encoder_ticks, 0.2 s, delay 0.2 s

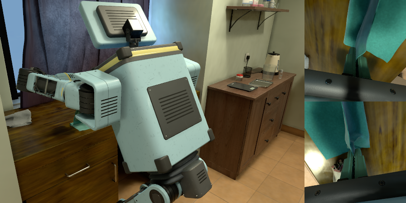R joints 130 31 -116 119 63 -68 6, 495 -119 821, 38 0 -92, 92 1 38, 2. L joints 124 21 -110 110 64 -83 7, 503 91 817, 38 18 -91, -92 0 -38, 2. Torso joints 365. Base. Camera -637 696 1399, 63 -69 -36, -72 -69 4
3524,2401,725,3401,2760,1278,2111,2,3458,2284,793,3305,2780,1108,2128,2,365,0,0,2048

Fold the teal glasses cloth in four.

3503,2398,692,3476,2617,1240,2232,0,3444,2276,759,3370,2676,1081,2230,0,366,0,0,2048
